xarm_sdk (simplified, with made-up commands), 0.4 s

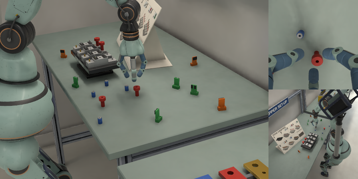R 359 -199 76, 0 1 -100, 66 -75 -1, 35, tips 0 -26 147, 23 13 147, -22 13 147. Base. Camera -180 -1578 724, 33 84 -43, 92 -39 -6
arm.set_servo_cartesian([359.0, -199.0, 75.6, -179.7, -0.4, 41.3])
arm.set_gripper_position(212)
arm.move_thumb(0.0, -25.6, 146.6)
arm.move_index(22.6, 12.9, 146.5)
arm.move_middle(-21.7, 13.4, 146.6)
base.move(0.0, 0.0, 0.0)

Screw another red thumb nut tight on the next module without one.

arm.set_servo_cartesian([359.3, -225.0, 65.8, -180.1, -0.2, 43.3])
arm.move_thumb(0.0, -25.3, 146.5)
arm.move_index(22.1, 13.0, 146.3)
arm.move_middle(-22.0, 13.5, 146.7)
base.move(0.0, 0.1, 0.0)
